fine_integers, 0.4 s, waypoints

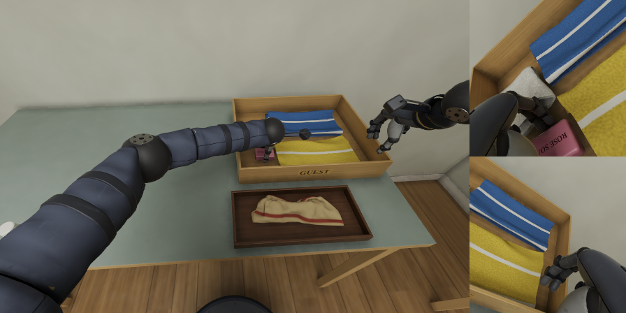R 518 -387 194, 0 1 -100, 99 -12 0, 40, tips 15 20 124, 24 74 125, 7 75 125, -10 40 66, -21 39 59. L 633 -111 28, 0 0 -100, -100 1 0, 56, tips 15 -11 125, 23 -82 126, 6 -83 126, -10 -41 66, -22 -39 59. Base. Head 0 49. Camera 128 0 577, 66 0 -75, 0 -100 0
51792,-38709,19359,-23410,-20847,-23,3979,1504,1957,12415,2361,7417,12535,667,7456,12499,-972,4021,6606,-2147,3935,5931,63292,-11145,2788,-22091,22258,2,5624,1475,-1111,12472,2342,-8217,12553,621,-8255,12559,-991,-4068,6583,-2166,-3939,5936,0,0,0,-6,8500

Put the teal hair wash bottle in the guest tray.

51793,-38710,19360,-23410,-20846,-23,4017,1520,2025,12418,2361,7372,12536,635,7445,12581,-975,4012,6560,-2116,3872,5897,62033,-9828,12364,-22091,22259,3,5630,1480,-1034,12471,2339,-8227,12551,620,-8262,12555,-995,-4065,6559,-2147,-3948,5931,0,0,3,-2,8499
